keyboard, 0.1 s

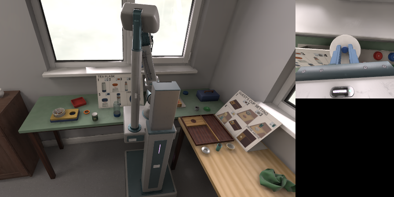R -23 578 1376, -19 84 51, 94 -1 35, 18. Base. Camera 917, 4 56 83, 100 -7 0

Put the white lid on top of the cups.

> a28 s11 q4 x8
